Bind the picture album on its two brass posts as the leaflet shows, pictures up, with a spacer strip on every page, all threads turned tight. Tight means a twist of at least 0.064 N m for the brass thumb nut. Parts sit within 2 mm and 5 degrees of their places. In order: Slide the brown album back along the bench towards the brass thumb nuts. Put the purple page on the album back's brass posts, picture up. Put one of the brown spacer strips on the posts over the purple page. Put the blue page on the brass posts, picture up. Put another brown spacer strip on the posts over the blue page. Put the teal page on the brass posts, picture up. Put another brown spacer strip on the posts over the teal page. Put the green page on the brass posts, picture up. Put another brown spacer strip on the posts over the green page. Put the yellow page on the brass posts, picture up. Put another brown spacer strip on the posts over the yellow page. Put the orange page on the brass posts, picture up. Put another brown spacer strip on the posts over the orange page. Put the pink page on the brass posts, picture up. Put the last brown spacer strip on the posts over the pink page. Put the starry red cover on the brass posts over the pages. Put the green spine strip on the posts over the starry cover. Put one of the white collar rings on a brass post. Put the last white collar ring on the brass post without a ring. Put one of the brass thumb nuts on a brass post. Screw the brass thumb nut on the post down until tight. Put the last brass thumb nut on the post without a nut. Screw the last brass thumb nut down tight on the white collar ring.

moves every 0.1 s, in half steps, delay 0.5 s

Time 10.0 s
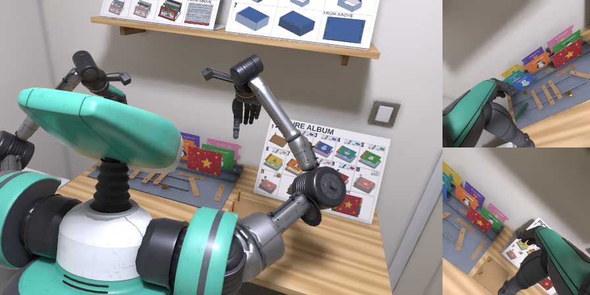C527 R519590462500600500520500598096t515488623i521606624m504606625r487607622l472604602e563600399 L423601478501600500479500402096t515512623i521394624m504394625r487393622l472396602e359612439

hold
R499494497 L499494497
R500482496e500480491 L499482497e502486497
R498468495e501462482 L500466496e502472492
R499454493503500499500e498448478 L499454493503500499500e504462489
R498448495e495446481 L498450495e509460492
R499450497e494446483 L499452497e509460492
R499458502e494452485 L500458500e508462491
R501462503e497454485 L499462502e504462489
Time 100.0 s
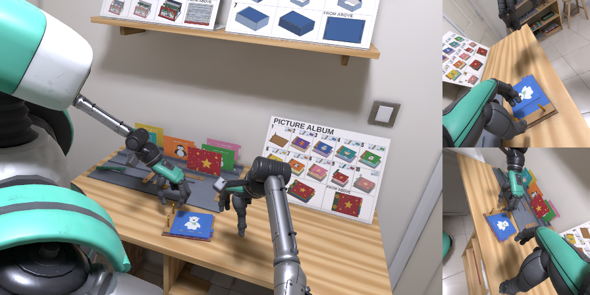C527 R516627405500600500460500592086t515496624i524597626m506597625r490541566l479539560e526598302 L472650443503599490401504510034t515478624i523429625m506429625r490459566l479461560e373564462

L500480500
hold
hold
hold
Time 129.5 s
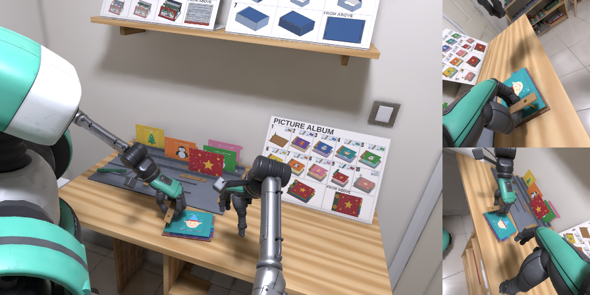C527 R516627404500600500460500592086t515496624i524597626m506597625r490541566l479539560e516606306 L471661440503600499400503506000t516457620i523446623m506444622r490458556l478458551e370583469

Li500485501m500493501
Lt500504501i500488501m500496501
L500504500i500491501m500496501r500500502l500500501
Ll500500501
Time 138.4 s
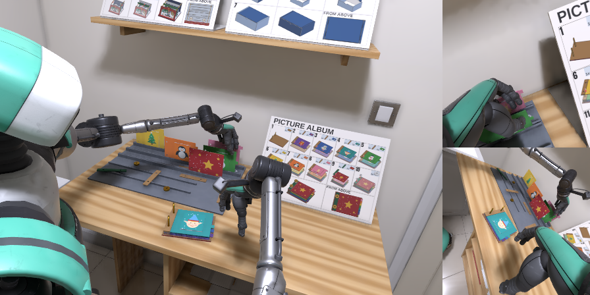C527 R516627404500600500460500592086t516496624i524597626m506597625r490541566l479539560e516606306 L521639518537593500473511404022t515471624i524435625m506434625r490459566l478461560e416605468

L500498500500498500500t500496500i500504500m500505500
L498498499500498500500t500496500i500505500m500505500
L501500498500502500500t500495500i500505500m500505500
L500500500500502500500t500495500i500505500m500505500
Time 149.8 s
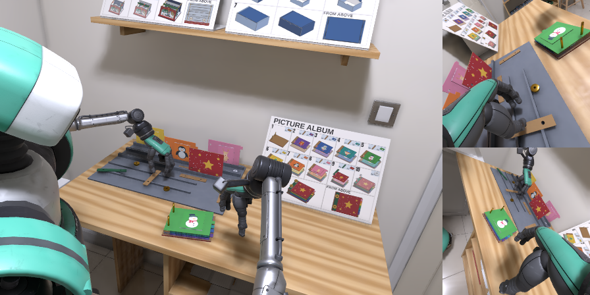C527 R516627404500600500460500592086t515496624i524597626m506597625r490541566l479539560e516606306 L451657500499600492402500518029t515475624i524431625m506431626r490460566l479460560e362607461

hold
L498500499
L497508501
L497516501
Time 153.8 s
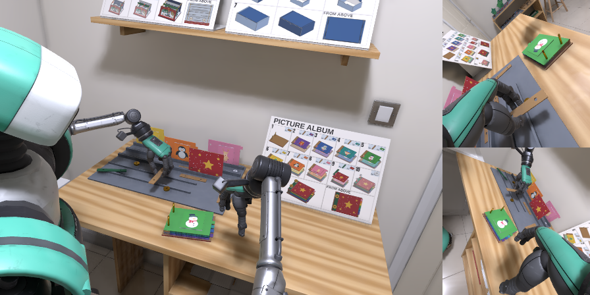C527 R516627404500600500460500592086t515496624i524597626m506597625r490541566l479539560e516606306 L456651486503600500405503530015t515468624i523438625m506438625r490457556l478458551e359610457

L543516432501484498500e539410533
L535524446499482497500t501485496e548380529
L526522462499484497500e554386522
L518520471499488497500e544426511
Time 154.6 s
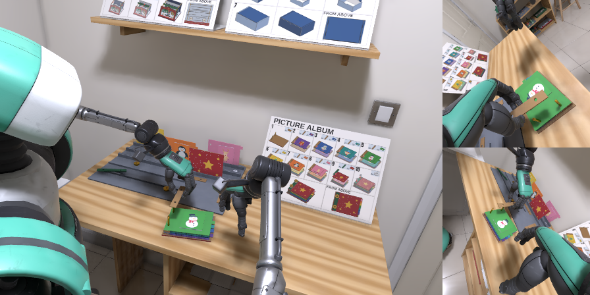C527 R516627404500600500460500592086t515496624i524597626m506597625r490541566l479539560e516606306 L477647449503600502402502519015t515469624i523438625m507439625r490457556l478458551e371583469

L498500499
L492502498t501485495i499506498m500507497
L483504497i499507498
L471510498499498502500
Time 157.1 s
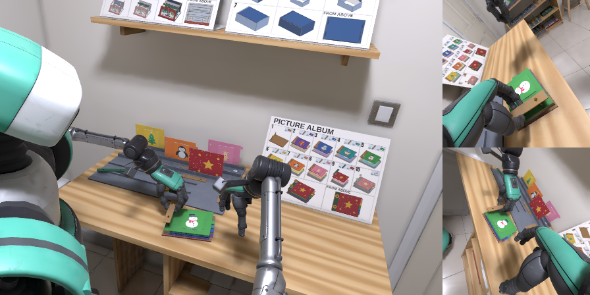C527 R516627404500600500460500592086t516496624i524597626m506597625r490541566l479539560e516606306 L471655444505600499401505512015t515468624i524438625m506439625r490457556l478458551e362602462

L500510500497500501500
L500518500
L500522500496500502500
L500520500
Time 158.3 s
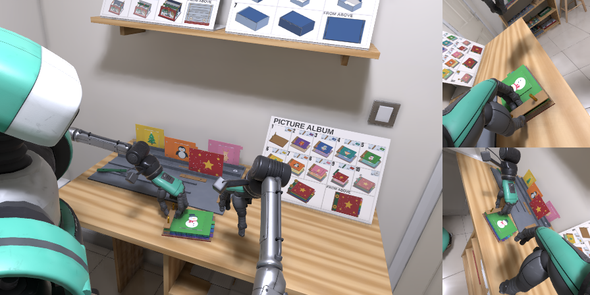C527 R516627404500600500460500592086t516496624i524597626m506597625r490541566l479539560e516606306 L472661444504600495401504513016t515470624i524438625m506439625r490457556l478458551e364601464

Li500491500m500488501r500502506l501502505
Li500494500m500491501r500501504l501501503
Ll501501506
Li500501500r500500502
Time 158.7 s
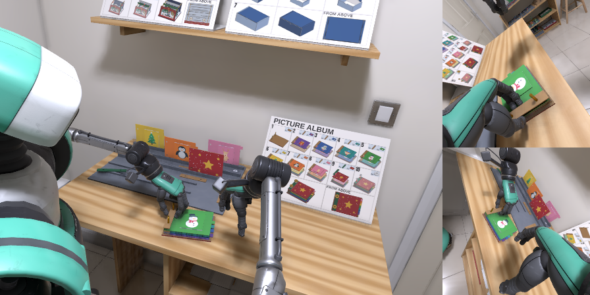C527 R516627404500600500460500592086t516496624i524597626m506597625r490541566l479539560e516606306 L472661444504600495401505513020t515472624i524436625m506437625r490457556l478458551e363601463

Li500503500l500501504
Li500503500m501498501r500500502
Lm501499501r500500502
L498500499r500500502
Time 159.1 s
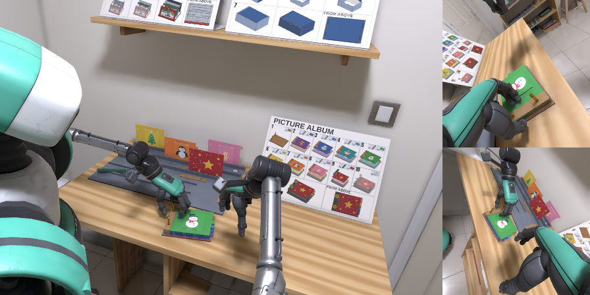C527 R516627404500600500460500592086t516496624i524597626m506597625r490541566l479539560e516606306 L472661444504600495401505513036t515477624i524425625m506427625r490459561l478460555e363601463

L499490497m500500501r500500502
L500476500
L497454510500496500500m500502500
L494442522498492499500t500498500i500503500m500503500
L485448551497482498500t500496500i500505500m500506499
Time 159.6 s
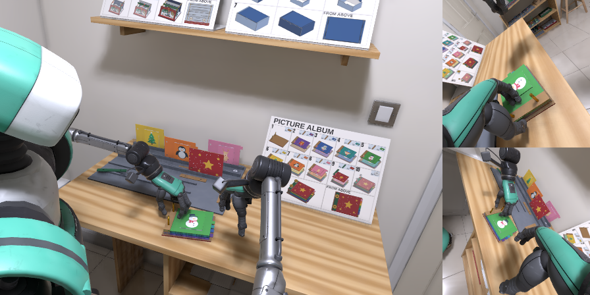C527 R516627404500600500460500592086t516496624i524597626m506597625r490541566l479539560e516606306 L472661444504600495401505513035t515477624i524428625m506426625r490459564l478461559e363602463

L477460581493472496500t500496500i500505500m500506500
L471470601492464493500t500496500i500504500m500505500
L469474611494462494500t500496499m500502499
L469476616494460494500t500499500i500501500m500502500
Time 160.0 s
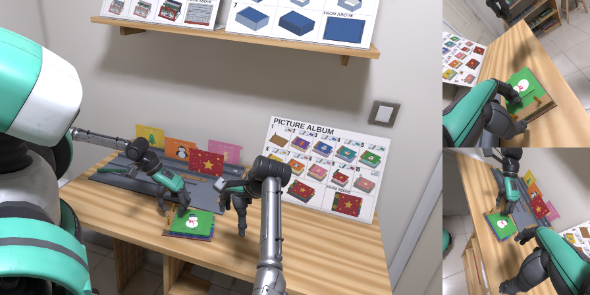C527 R516627404500600500460500592086t516496624i524597626m506597625r490541566l479539560e516606306 L471656445504600495401505512035t515477624i524428625m507426626r490459565l478461560e362602462

L469474616494460494500t500498500i500502500m500502500
L469474616494460494500t500494499i499504499m500504499r500500498l501499498e498502496
L469474616494460494500t500501500i500499500m499500500r500501501l501500500
L469476616494458494500m500499500
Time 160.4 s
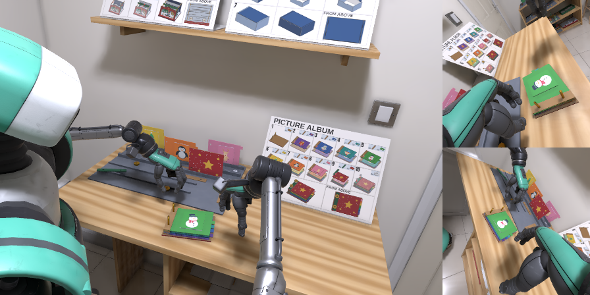C527 R516627404500600500460500592086t515496624i524597626m506597625r490541566l479539560e516606306 L467647460509599492401509493025t515473624i524434625m507433626r490459565l478461560e356611455

L470476614495458493500t500503501l500500501
L470474614495460493500
L470474614494460494500
L470476614496460495500e516470528
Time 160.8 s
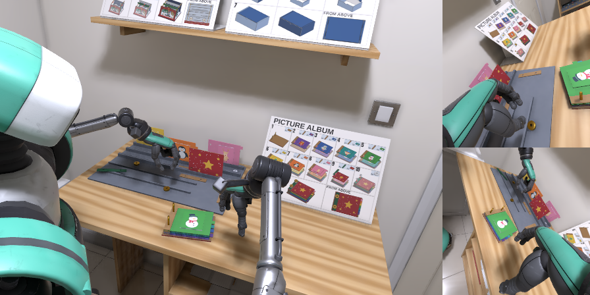C527 R516627404500600500460500592086t515496624i524597626m506597625r490541566l479539560e516606306 L461641485516598491408512464018t515469624i524437625m507436625r490459565l478461559e354615451

L470476614497458494500e516464528
L469482616497458494500e520460530
L470492614497460494500
L470504610496460495500
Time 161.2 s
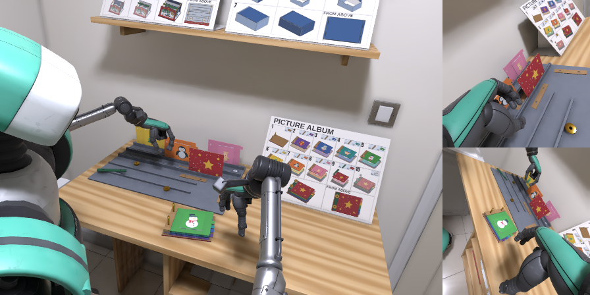C527 R516627404500600500460500592086t516496624i524597626m506597625r490541566l479539560e516606306 L455636510524597491423514438022t515472624i524435625m507435625r490460566l479461560e357614454

L471506603496462495500
L477504581498472495500
L486500554502480497500
L491500527
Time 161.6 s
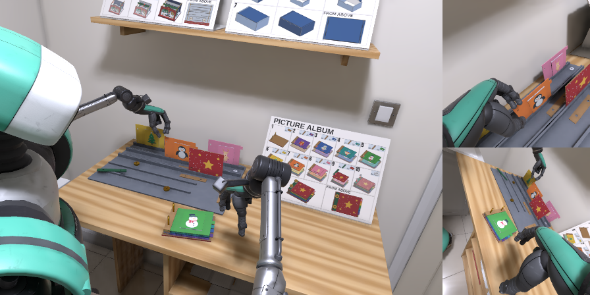C527 R516627404500600500460500592086t515496624i524597626m506597625r490541566l479539560e516606306 L449631534531595495445513417021t515471624i524434625m507435625r490460566l479461560e361606460

L497498510502496501500
hold
hold
hold
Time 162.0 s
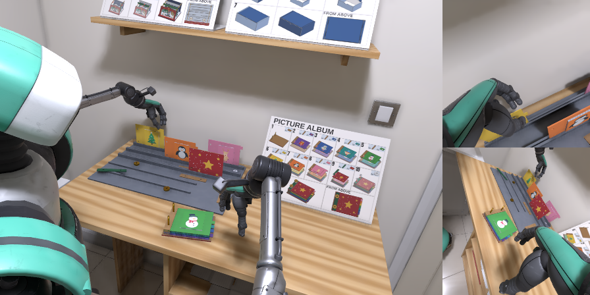C527 R516627405500600500460500592086t516496624i524597626m506597625r490541566l479539560e516606306 L444633555536593498468510406021t515471624i524434625m507435625r490460566l479461560e367596466

hold
hold
L500500500
hold
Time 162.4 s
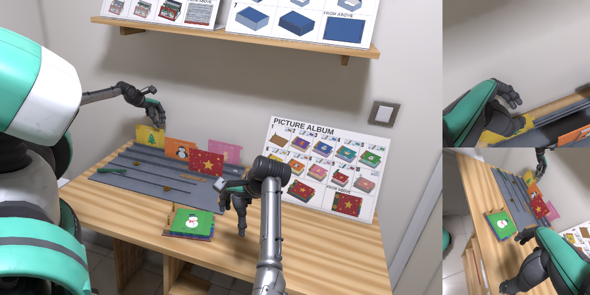C527 R516627404500600500460500592086t515496624i524597626m506597625r490541566l479539560e516606306 L443633559536593500473511404021t515471624i524434625m507435625r490460566l479461560e368592467

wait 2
L501508498e498496499
L501518498501500498500e497498498
L500530500
L498536499499500497500
L498532499
L500524500501500498500t500496500i500503500m500502500
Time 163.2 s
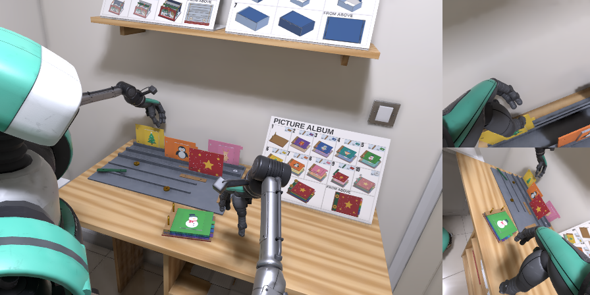C527 R516627404500600500460500592086t516496624i524597626m506597625r490541566l479539560e516606306 L443633559536593501473511404021t515471624i524434625m507435625r490460566l479461560e368592467

L500510500t500494500i500505500m500504500
Li500505500m500504500
Lt500495500i500505500m500504500
Lt500496500i500505500m500504500
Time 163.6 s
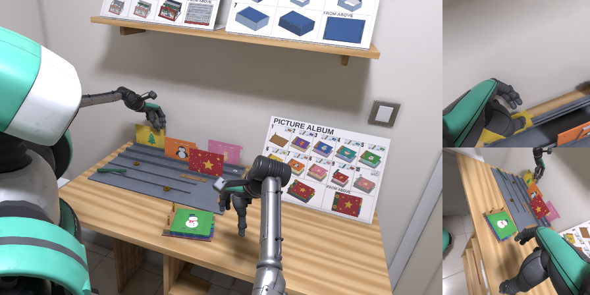C527 R516627404500600500460500592086t515496624i524597626m506597625r490541566l479539560e516606306 L443639559537593501473511404021t515471624i524434625m507435625r490460566l479461560e368592467

Lt500495500i500505500m500504500
Lt500495500i500505500m500505500
Lt500495500i500506500m500505500
Lt500496500m500505500
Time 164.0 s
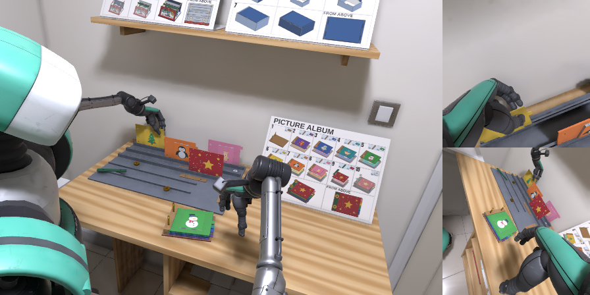C527 R516627404500600500460500592086t515496624i524597626m506597625r490541566l479539560e516606306 L443642559537593501473512404012t515466625i524439625m507439625r490460566l479461560e368593467

Lt500497499i499502499m500501500
Lt500491497i498504498m499503498r500499499l500500499
L501492498t501484494i498507497m499505497r500500497l500500497
L500482500t502482493i498510496m499508496l501500497
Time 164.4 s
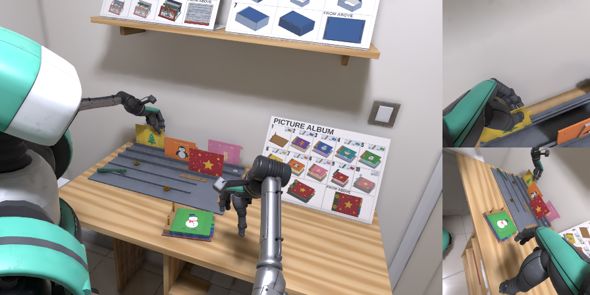C527 R516627404500600500460500592086t516496624i524597626m506597625r490541566l479539560e516606306 L443642559537593501473512404002t515461625i524445626m507444625r490460566l479461560e368593467

L500468500r500500497
L498460499r500500497l501499498
L501460498r500500497l501500498
L501466498t502482493r500500497l500500498
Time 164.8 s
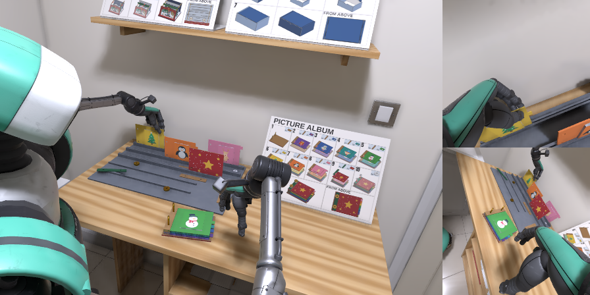C527 R516627404500600500460500592086t516496624i524597626m506597625r490541566l479539560e516606306 L443642559537593501473512404000t515459625i524446626m506446626r490460566l479461559e368593467

L500478500r500500497l500500498
hold
Lr500499498l500499498
hold
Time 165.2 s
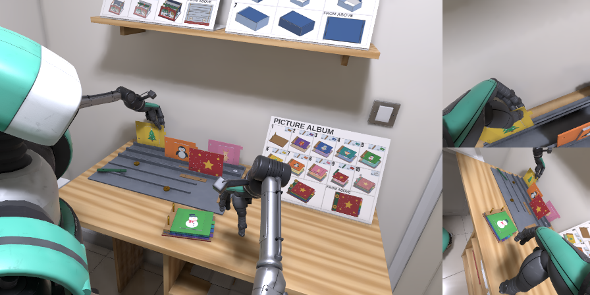C527 R516627404500600500460500592086t516496624i524597626m506597625r490541566l479539560e516606306 L443636559537593501473512404000t515458624i524447626m506446625r490460562l479461556e367593467

hold
Lr499499499l500499499e501510498
L501500498e504524498
L501502498498500499500e508532498
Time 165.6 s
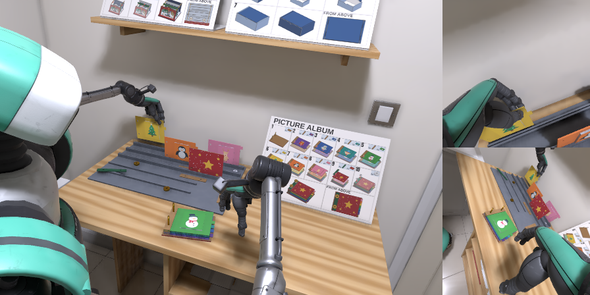C527 R516627404500600500460500592086t516496624i524597626m506597625r490541566l479539560e516606306 L443631559537593501473512405000t515458624i524447626m506446625r490460559l479460553e367593467

L501502498r500499499e509534496
L503500499e514536496
Le516538495
L501496498e519534499
L501482498e508514498
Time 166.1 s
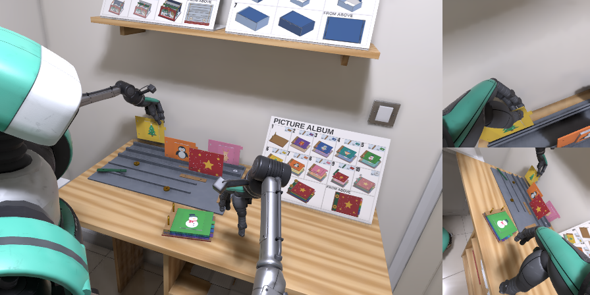C527 R516627404500600500460500592086t516496624i524597626m506597625r490541566l479539560e516606306 L443631559537593501473512405000t515458624i524447626m506446625r490459557l478459552e368595467

L501458498
L500424500
L501402498
L506402490495500502500
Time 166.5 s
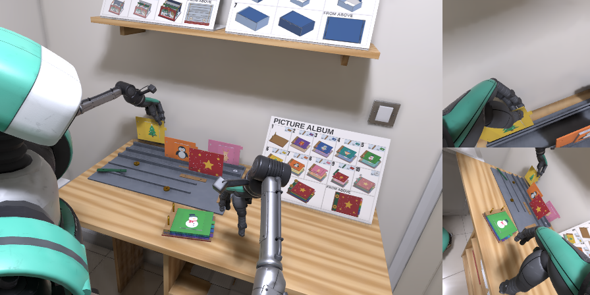C527 R516627404500600500460500592086t516496624i524597626m506597625r490541566l479539560e516606306 L443631559538593501473512404000t515458624i524447626m506446625r490458556l478459551e371603466

L517420475487500502500
L532458452477498503500
L545498429469498506500
L555522414462498506500
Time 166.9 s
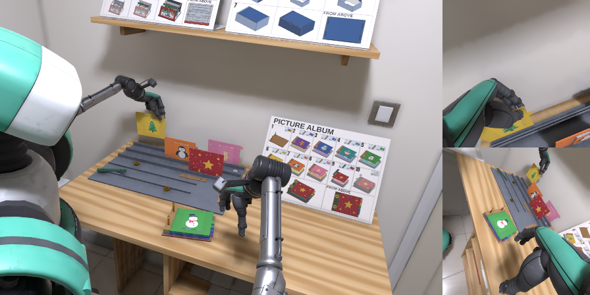C527 R516627405500600500460500592086t516496624i524597626m506597625r490541566l479539560e516606306 L443623559538593501473512404000t515458624i524447626m506446625r490458556l478459551e372602467

L562530406458498506500
L565534406457498508500
L563536405457500510500
L564536403458500509500
